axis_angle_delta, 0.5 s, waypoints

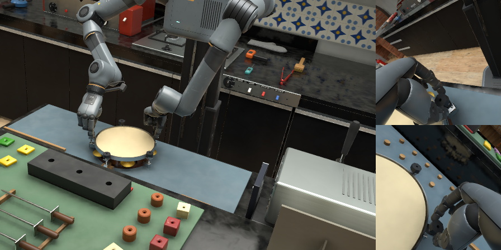R 507 -227 75, 2 1 -100, 100 8 3, 8, tips 6 29 123, 25 61 125, 6 45 63, -14 43 56. L 384 -32 74, -2 -2 -100, 75 66 -2, 10, tips 15 -28 124, 25 -64 126, 6 -45 64, -14 -42 57. Base. Camera 1590 373 815, -85 -20 -48, -30 94 14

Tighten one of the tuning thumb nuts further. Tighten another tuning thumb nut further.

right position: 0.0 -0.2 0.9; rotation: -0.01 -0.01 1.00 9.6; gripper: 2.0; thumb: 0.6 -0.9 0.0; index: 0.1 1.2 0.0; middle: 0.0 0.0 0.5; ring: 0.0 -0.2 0.4
left position: 0.1 0.1 0.1; rotation: -0.01 -0.01 1.00 21.4; gripper: 2.0; thumb: 0.2 0.7 -0.1; index: 0.1 -0.7 -0.1; middle: 0.0 0.1 0.5; ring: 0.0 0.1 0.5
base: 0.0 0.0 0.0
